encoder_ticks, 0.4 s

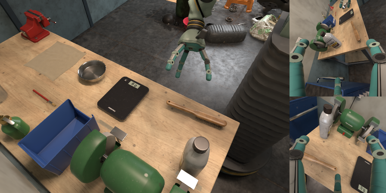R joints 133 12 133 141 88 94 83, 430 -359 243, 78 24 -58, 18 -97 -15, 142, tips 0 -82 147, 71 41 147, -71 41 147. L joints 38 46 -28 144 -131 75 -114, 402 68 273, 40 -81 -43, -92 -34 -21, 142, tips 0 82 147, 71 -41 147, -71 -41 147. Torso joints 480. Camera 866 -209 707, -47 -37 -80, -57 82 -4
3565,2180,3559,3652,3045,3120,2995,142,0,-82,147,71,41,147,-71,41,147,2478,2571,1729,3687,556,2907,754,142,0,82,147,71,-41,147,-71,-41,147,480

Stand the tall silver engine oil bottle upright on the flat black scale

3501,1921,3695,3652,3311,3104,3091,142,0,-82,147,71,41,147,-71,41,147,2476,2571,1730,3688,556,2906,754,142,0,82,147,71,-41,147,-71,-41,147,480
